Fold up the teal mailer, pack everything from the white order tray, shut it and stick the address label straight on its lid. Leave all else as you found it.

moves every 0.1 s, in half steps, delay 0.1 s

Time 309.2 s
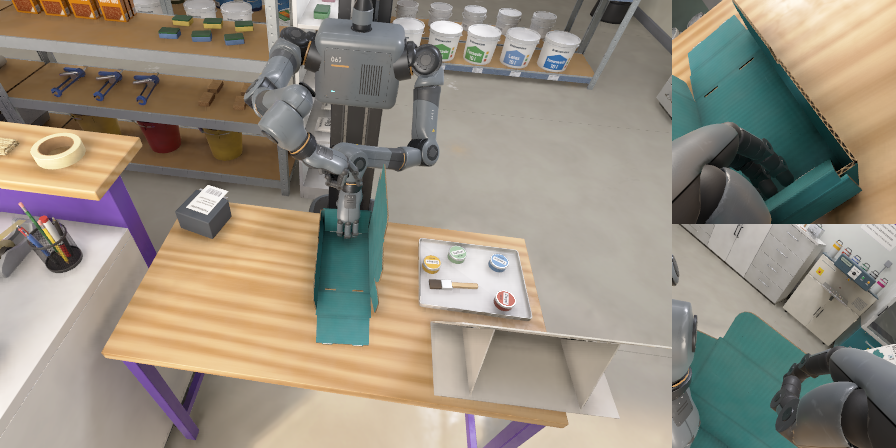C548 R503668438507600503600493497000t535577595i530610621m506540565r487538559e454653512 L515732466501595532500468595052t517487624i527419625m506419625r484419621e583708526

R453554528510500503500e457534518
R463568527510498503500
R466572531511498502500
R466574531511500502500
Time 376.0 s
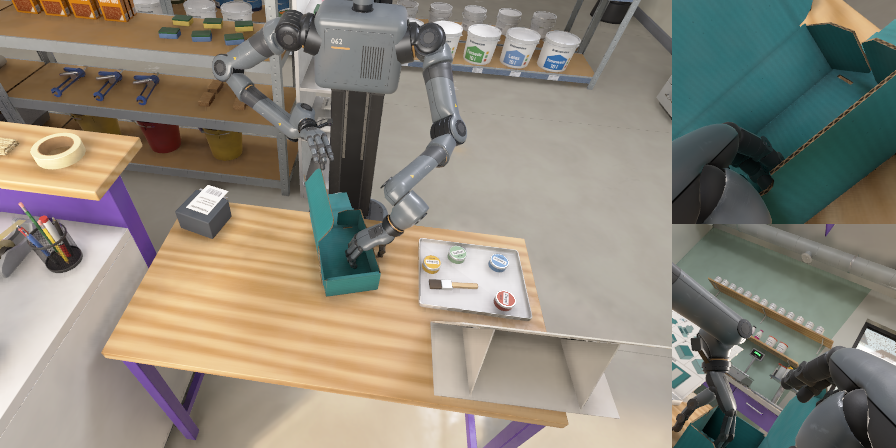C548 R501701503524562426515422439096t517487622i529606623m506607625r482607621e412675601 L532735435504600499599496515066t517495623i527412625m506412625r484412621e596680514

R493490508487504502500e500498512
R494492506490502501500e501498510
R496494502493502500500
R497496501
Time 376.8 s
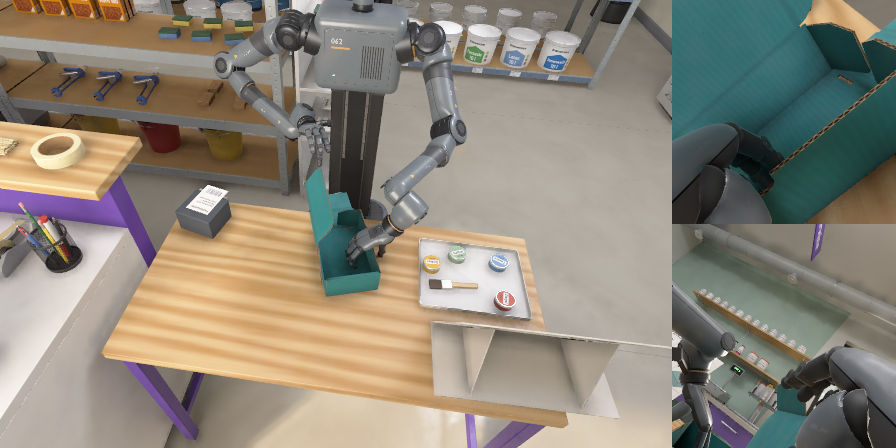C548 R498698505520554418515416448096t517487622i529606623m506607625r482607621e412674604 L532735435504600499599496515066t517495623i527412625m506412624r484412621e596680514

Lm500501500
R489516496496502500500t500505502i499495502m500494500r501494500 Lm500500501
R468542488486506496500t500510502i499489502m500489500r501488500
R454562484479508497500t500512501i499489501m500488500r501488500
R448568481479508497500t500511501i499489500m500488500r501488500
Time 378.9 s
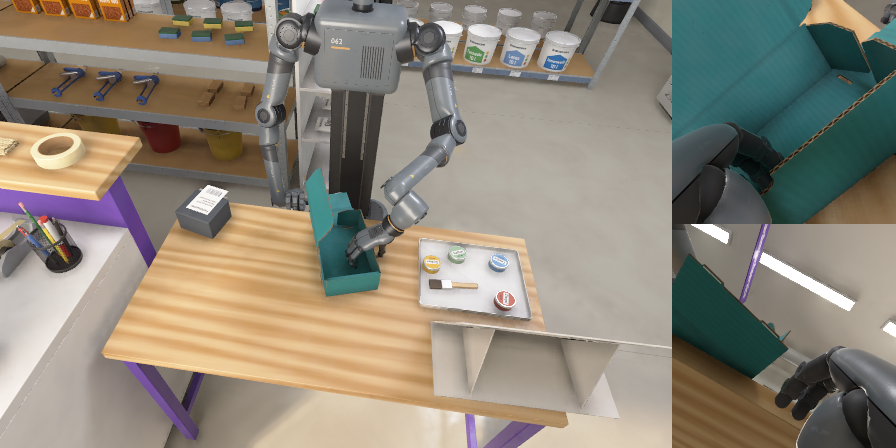C548 R480758497506504400502400497058t517509624i527584625m506584625r484584621e450704574 L532735435504600499599496515066t517495623i527413625m506412624r484412621e596680514

R579502505502490501500
R581502504502490501500
R581502504500490500500
R572502503500490500500
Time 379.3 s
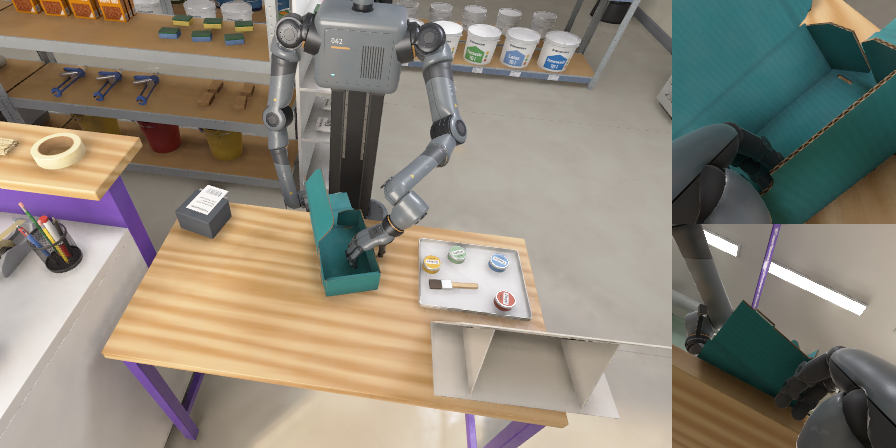C548 R498758498513504401503400496058t517509624i527584625m506584625r484584621e457705571 L532735435504600499599496515066t517495623i527413625m506412624r484412621e596680514

R543502502
R513502501
hold
Lm500501501
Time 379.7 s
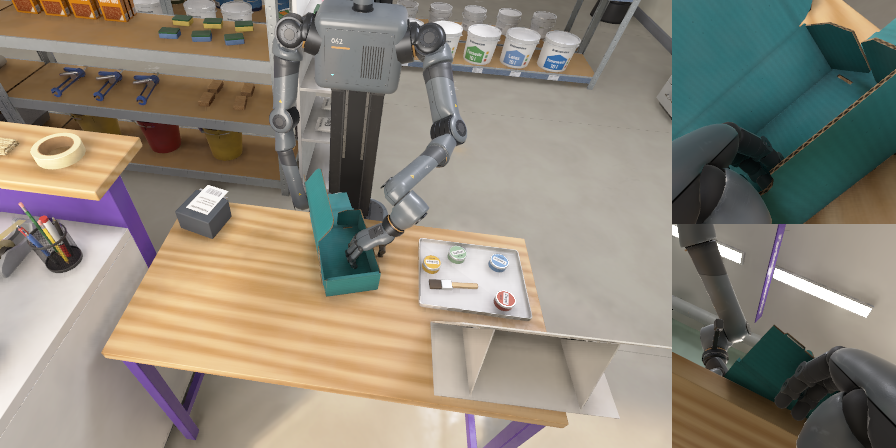C548 R506758499516504401503400497058t517509624i527584625m506584625r484584621e463706569 L533735435504600499599496515066t517495623i527413625m506412624r484412621e596680514

R498494499
R499472497
R499450497
R500438500
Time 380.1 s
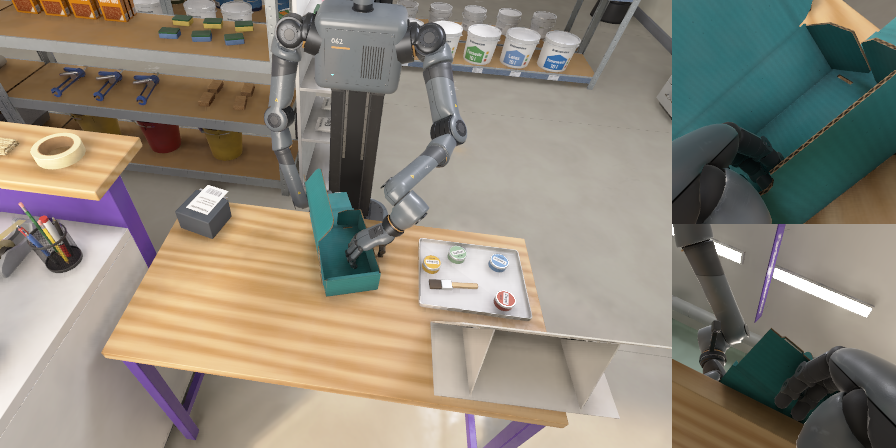C548 R506754498516504401503400496058t517509624i527584625m506584625r484584621e458705570 L532735435504600499599496515066t517495623i527413625m506412625r484412621e596680514

R498434499
R501434491
R503438483
R505442475
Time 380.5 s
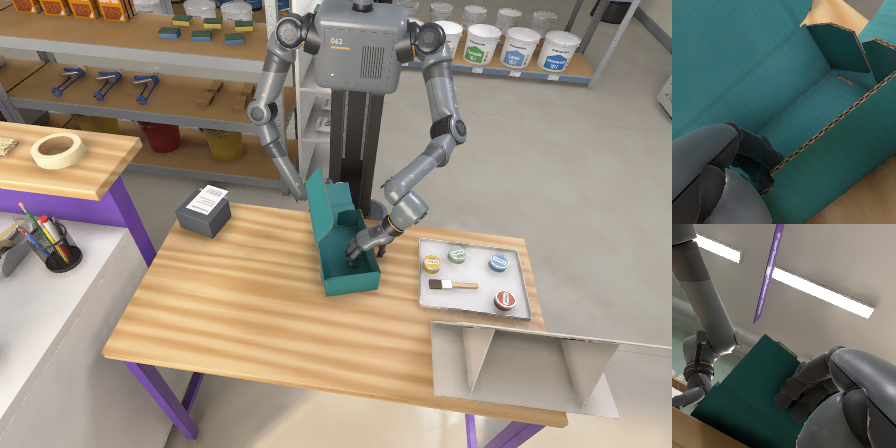C548 R506740497516505401503400496057t517509624i527584625m506583625r484584621e443701573 L532735435504600499599496515066t517495623i527413625m506412625r484412621e596680514

R508444470
R508448463
R507452457
R509458454i500501500
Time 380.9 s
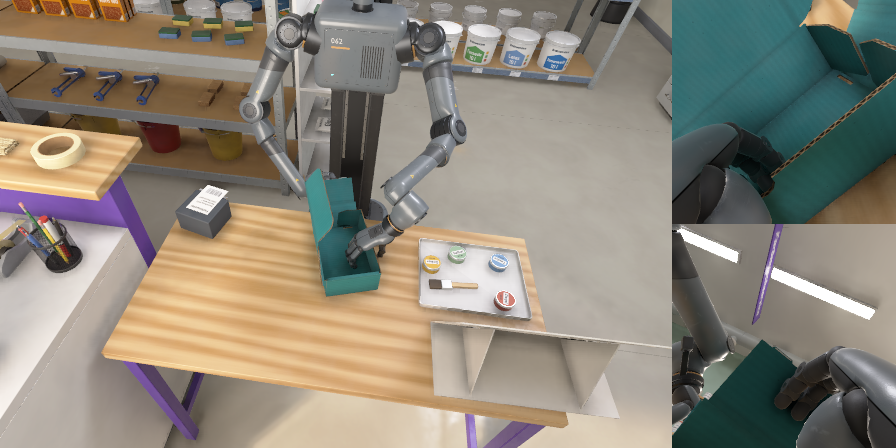C548 R507728490516504401503400496057t517509624i527583625m506584625r484584621e437698571 L532735435504600499599496515066t517495623i527413625m506412625r484412621e596680514

R509466454i500502500
R506482471 Lm500500501
Ri500503500
hold
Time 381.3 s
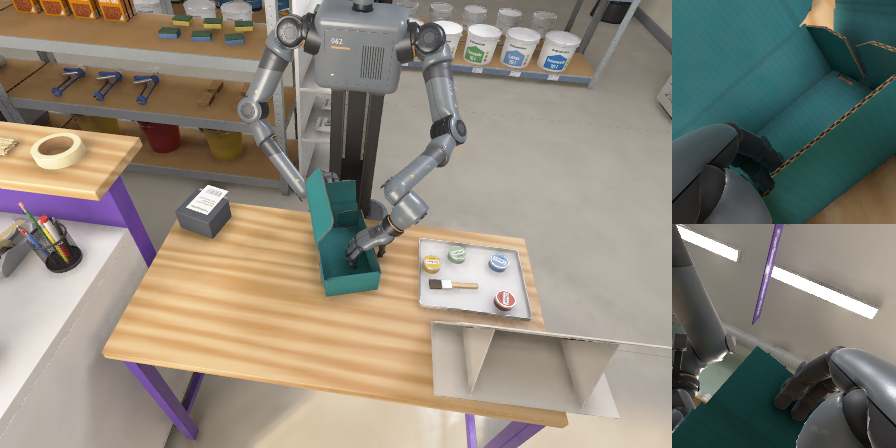C548 R509722483516504401503400496058t517509624i527583625m506584625r484584621e436696567 L532735435504600499599496515066t517495623i527413625m506412625r484412621e596680514

hold
R503490479498500499500t500497500i501505500m500503500r500503500
R506478459497500498500t500494500i501509500m500506500r499506500
R506474450496500500500i501509499 Lm500499500
R505476452i501507499
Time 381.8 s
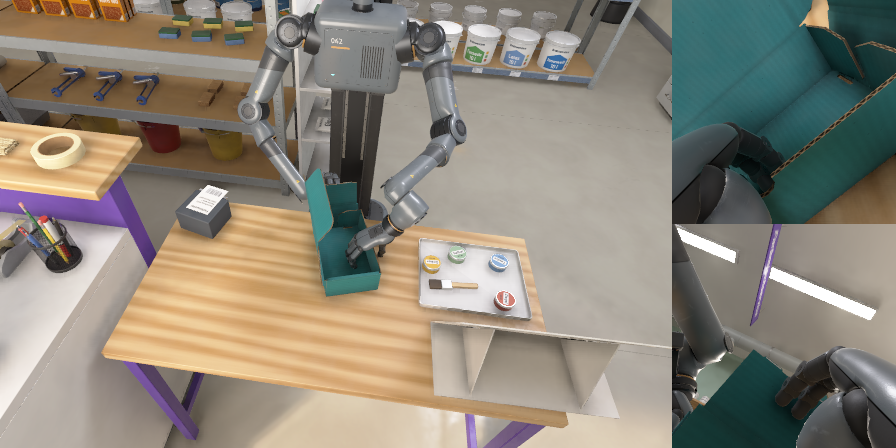C548 R509720479516502401502400498064t517507624i527588625m506587625r484587621e437696564 L532735435504600499599496515066t517495623i527413625m506412625r484412621e596680514

R503484464509500501500i500501500
R502492478521500503500i500497501
R502496485527500505500m500501500 Lm500500501
R503498488527500505500i500497500m500501500
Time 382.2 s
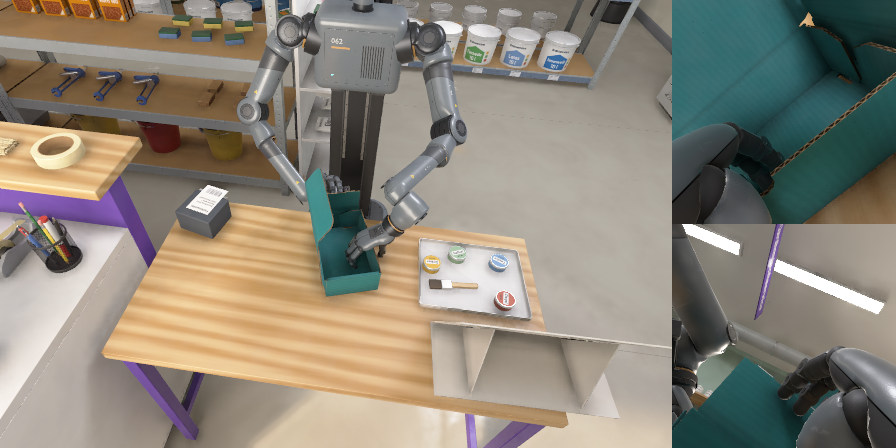C548 R510716471516508402504400492071t517503624i528593625m506590625r484590621e436694561 L533735435504600499599496515066t517495623i527412625m506411624r484412621e596680514

R504500486527500505500
R502500485529500506500
R502498485529500506500 Li500499500
R500498484527500505500m500499500
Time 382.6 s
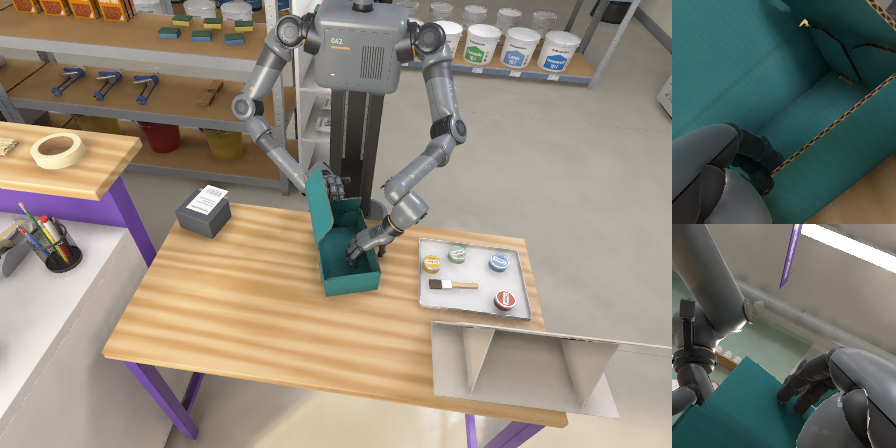C548 R511716469515530406507405471070t517503624i527590625m506591624r484590621e432692564 L533735435504600499599496515066t517495623i527412625m506412624r484412621e596680514

R501498482527500505500
R502498480528500503500 Lm500501501
R503498483528500503500
R503498483527500505500
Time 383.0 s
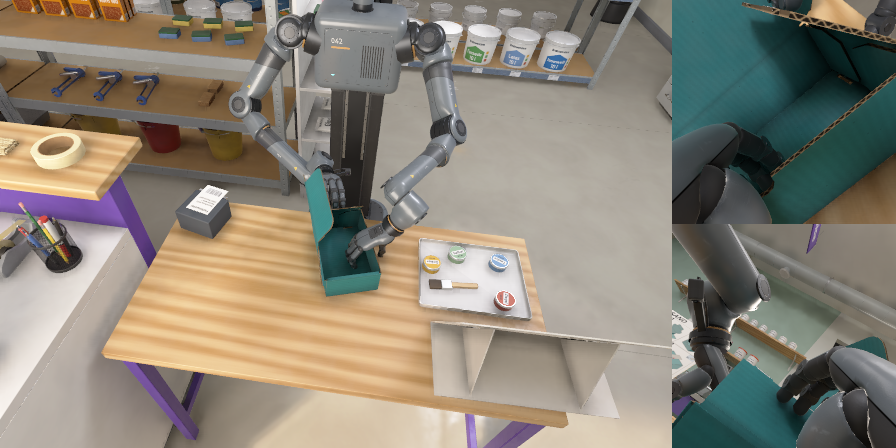C548 R511716466514550414510413451070t517503624i527590625m506590624r484590621e430691566 L533735435504600499599496515066t517495623i527412625m506412624r484412621e596680514

R502504485527500505500
R502510485527500505500
R503516488527500505500m500500501
R503516488527500505500t499501500 Li500501500
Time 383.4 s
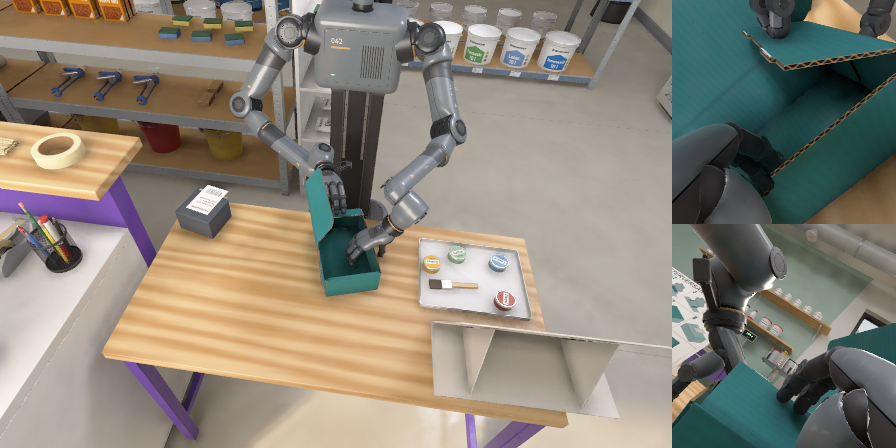C548 R511717463513567427513426434070t517503624i527590625m506590624r484590621e430692567 L532735435504600499599496515066t517495623i527412625m506412625r484412621e596680514

R504516486527500505500
R504516486527500505500
R501512491517500503500
hold
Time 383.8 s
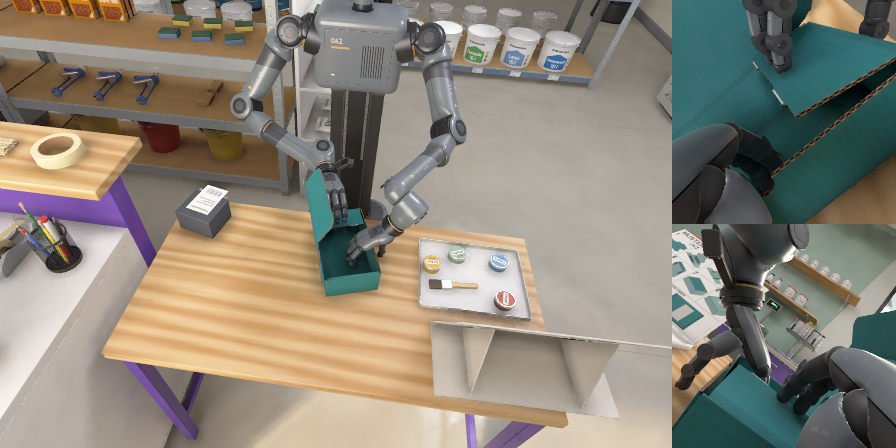C548 R512720462510581442515441421070t516503623i527590625m506590625r484590621e431691563 L532735435504600499599496515066t517495623i527412625m506412625r484412621e596680514

Rt501502500
hold
R499504497503500502500t501501500i500497500r500497500
R500506496515500502500t500507500i500496500m500498499r501494500
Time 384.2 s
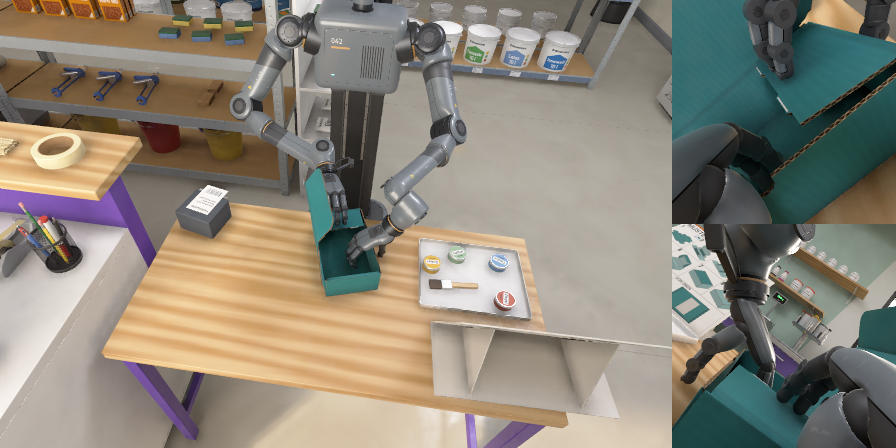C548 R512721462510582444516443419070t517503623i527590625m506591625r484590621e431691562 L532735435504600499599496515066t517495623i527412625m506412625r484412621e596680514

R501506494527502505500t500507500i500496500
R501508494534502506500t500508500i500496500m500497499r500496500
R501508494532500505500t500507500i500495500m500496500r500497500
R502504497520498505500t500506500i500495500r500497500
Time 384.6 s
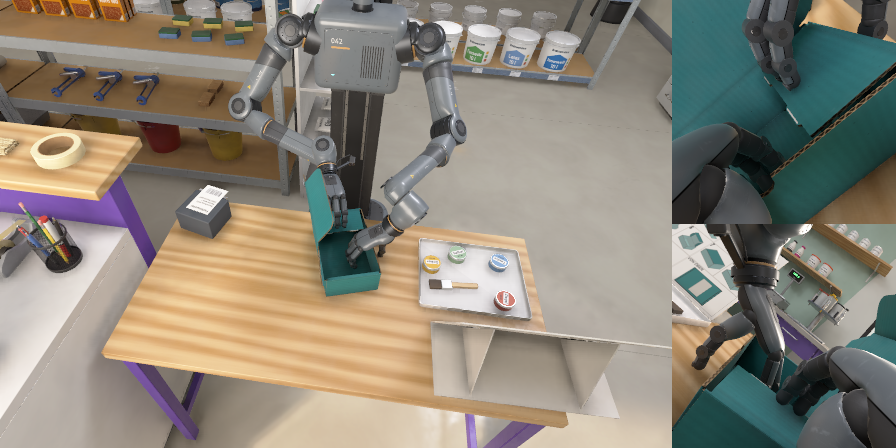C548 R512722461507591459517458411064t517507623i527587624m506589624r484584621e431688556 L532735435504600499599496515066t517495623i527412625m506412625r484412621e596680514

Rt500506500i500495500m500496500r500496500
R500502500t500506500 Lm500500501
Rt500506500i500496500m500497500r500497500
Rt500506500i500496500m500497500
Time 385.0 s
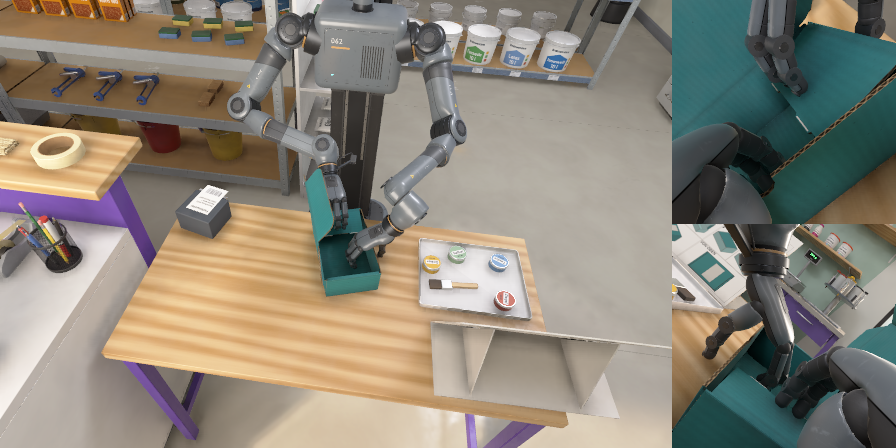C548 R512723461505594467518466408058t516510623i527584624m506586624r484580621e431687553 L532735435504600499599496515066t517495623i527412625m506412625r484412621e596680514

Rt500504500i500497500r500498500
R500504496507500500500t500506500i500496500
R500508496520502502500e502484473
R500510496527500505500t500507500i500496500m500498500
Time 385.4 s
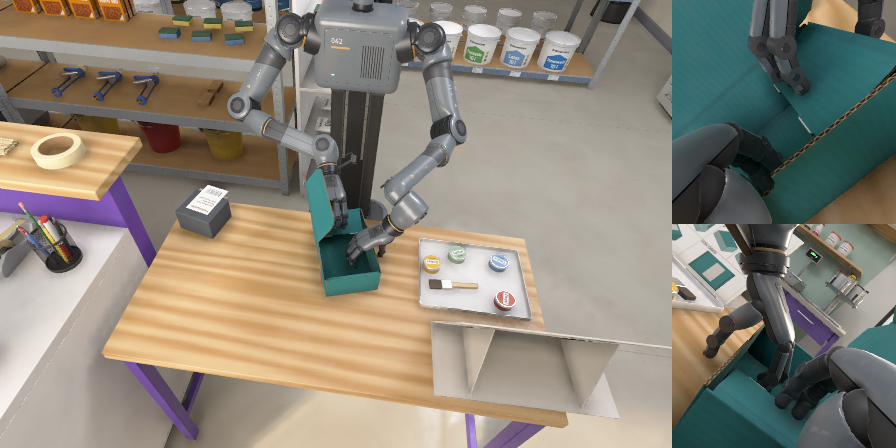C548 R512723461505595469518468407055t516511624i527582625m506584624r485578621e431686552 L533735435504600499599496515066t517495623i527412625m506412625r484412621e596680514

R500512496529500506500i500496500m500498500r500499500
R500510496523500504500t501506500i500496500m500497500
R499506497512500503500i500496500m500497500
Rt501506499m500497500r500499500
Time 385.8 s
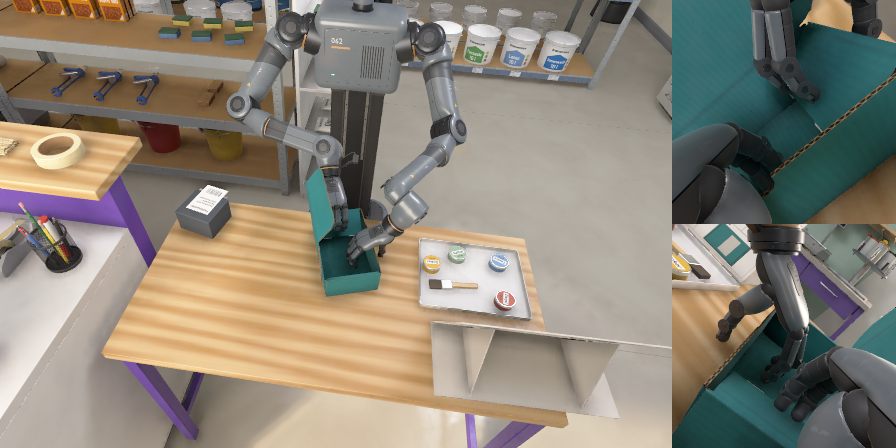C548 R512725462502599487519487403049t516515624i526579625m506582624r485578621e433682545 L533735435504600499599496515066t517495623i527412625m506412625r484412621e596680514

Rt500506499i500497500
Rt500504500
Rt500503500i500498500
Rt500502500
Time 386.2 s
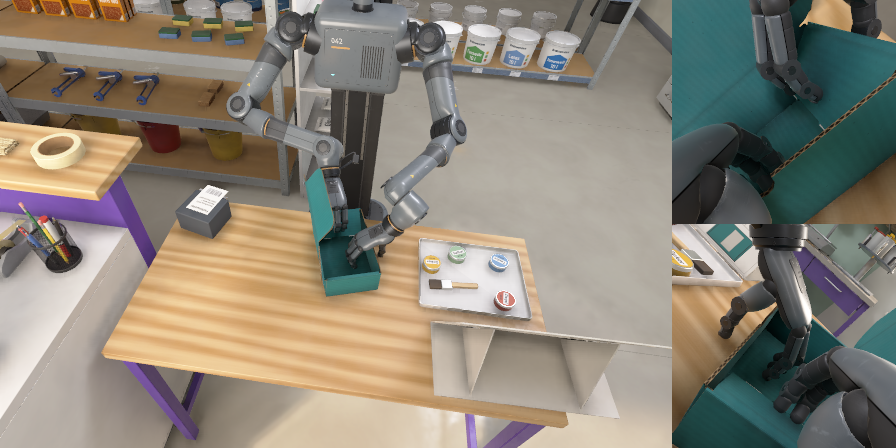C548 R512725462502599489519489402047t516515624i526578625m506580624r485577621e433682545 L533735435504600499599496515066t517495623i527412625m506412625r484412621e596680514

R501506498506500501500t500506500i500496500r500499500
R500510500517500503500
R500512500521500503500t500507499m500498500
R500512500523500504500i500495499m500497500
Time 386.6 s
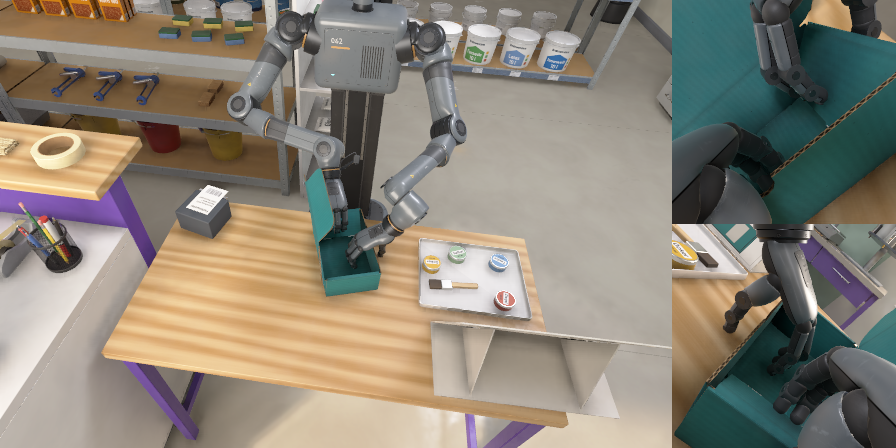C548 R512726462500600496519496402043t516518624i526577625m506579624r485576621e434681543 L533735435504600499599496515066t517495623i527412625m506412625r484412621e596680514

R500510500517500503500t500505499m500497500r500499500
Rt500504500i500496500m500497500
Rt500505500i500496500
Rt500506499i500496500m500498500r500499500
